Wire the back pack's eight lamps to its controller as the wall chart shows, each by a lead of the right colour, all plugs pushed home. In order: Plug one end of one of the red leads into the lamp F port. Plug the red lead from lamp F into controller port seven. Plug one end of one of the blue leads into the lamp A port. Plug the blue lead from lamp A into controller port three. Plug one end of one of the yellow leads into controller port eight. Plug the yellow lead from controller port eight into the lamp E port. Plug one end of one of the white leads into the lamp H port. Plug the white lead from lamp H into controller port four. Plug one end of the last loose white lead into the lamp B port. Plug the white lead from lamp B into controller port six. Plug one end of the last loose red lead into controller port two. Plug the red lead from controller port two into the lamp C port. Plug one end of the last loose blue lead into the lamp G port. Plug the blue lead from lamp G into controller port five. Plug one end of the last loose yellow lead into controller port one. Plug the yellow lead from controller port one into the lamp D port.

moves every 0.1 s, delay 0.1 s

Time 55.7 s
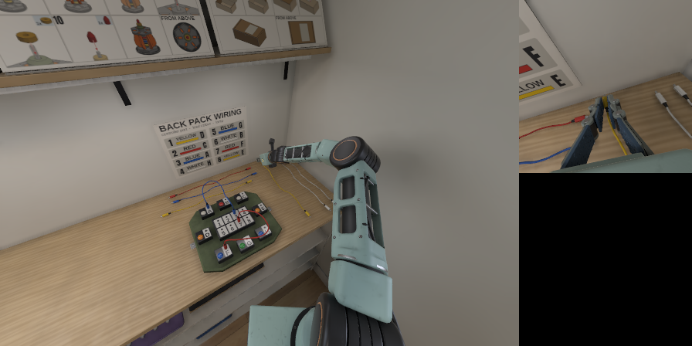C542 R499656453467562571591501541011e560563337 E502542

R496474459488518495500e484453484
R495480456486519495500e479458485
R496485457485520496500
R497488458484520498500
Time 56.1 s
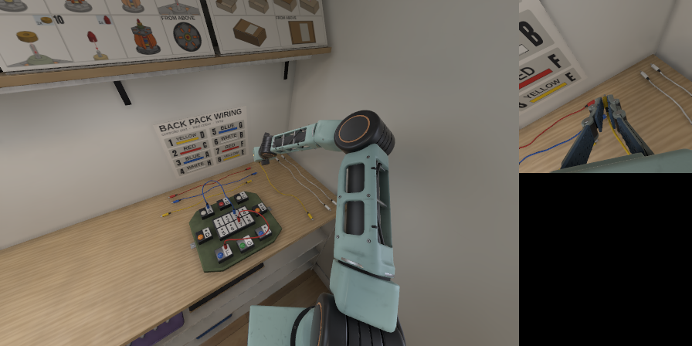C542 R498646435490576564599501514011e553545331 E502542

R497490459484519499500
R497491460483518500500
R497491462482518501500e493496498
R497492464482518502500e496501501
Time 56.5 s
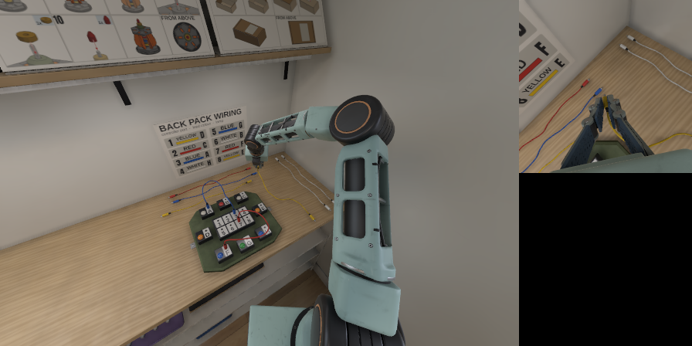C542 R497641416505590542599502483011e548539328 E502542

R498494465482517504500
R498494466482516505500
R499495466481516506500
R499496466481516507500
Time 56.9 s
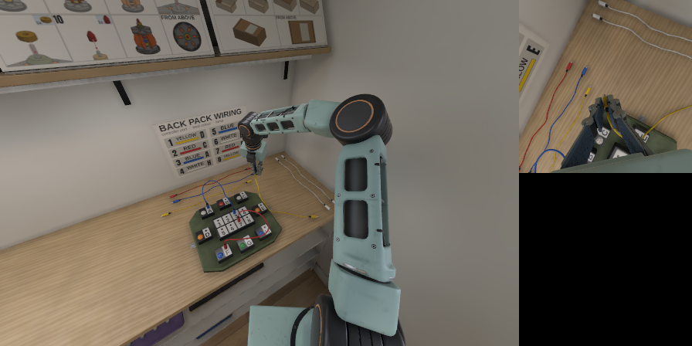C542 R496638402506598519593502462011e549539328 E502542

R499497468482515508500
R499497468482515509500
R499499468483515511500
R499500469483514512500
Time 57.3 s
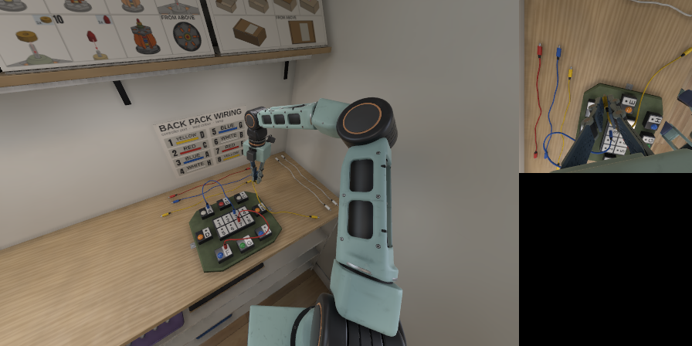C542 R494637386491599492580502440011e554541328 E502542

R498502467483514513500e528511499
R496503467484514513500e531512497
R494505466486513513500
R492508467487512513500
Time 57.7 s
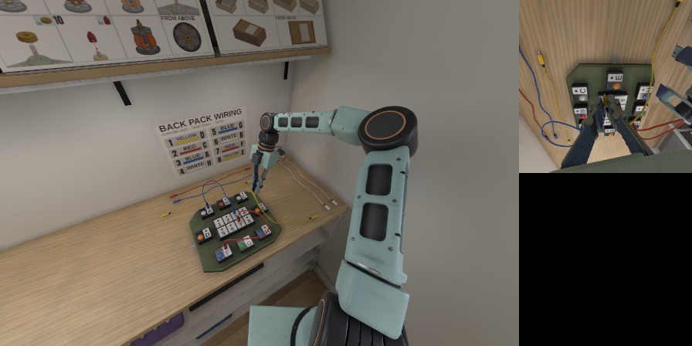C542 R491638371469592475566502425011e566545326 E502542

R490511469489511513500
R490514473491509511500
R491516478493507508500
R493516485495504506500
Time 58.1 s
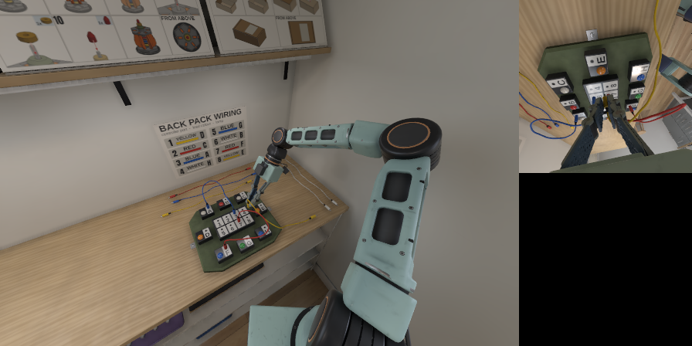C542 R487643362454584470557501418011e576550324 E502542

R496516492498502503500
R499515497
R500511499
R500507500500500500500
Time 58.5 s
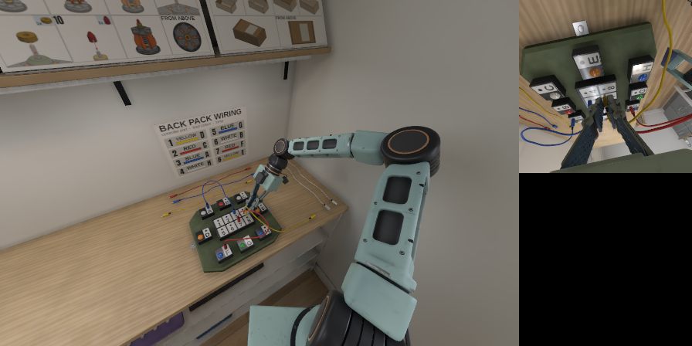C542 R486649359451582469556501417011e578554325 E502542

hold
R501501500
hold
R500500500
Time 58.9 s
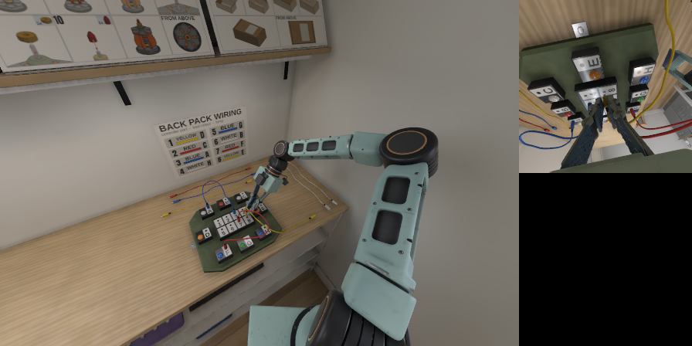C542 R486649359451582469555502417011e578554325 E502542

hold
R500502500499500500500
R501505500
R500508500
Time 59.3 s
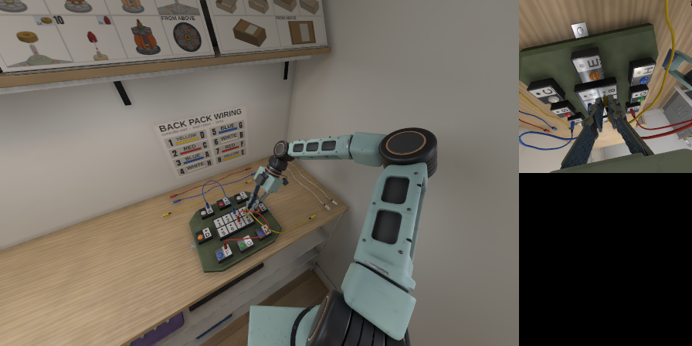C542 R487650359451581468555501417011e578555326 E502542

R500510500
R500511500
R500512501
R500510500
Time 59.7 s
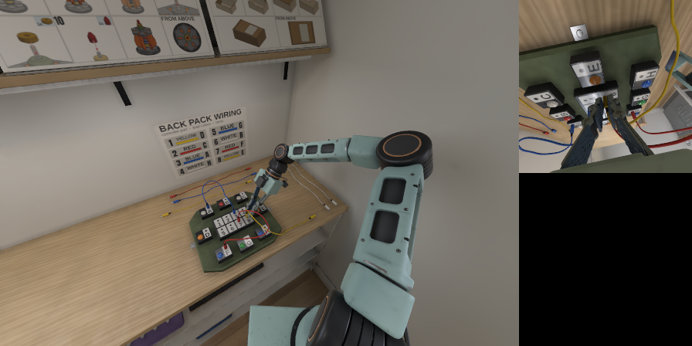C542 R486654360451581468555501417011e578558327 E502542

hold
R500504500
R500502500
R500501500
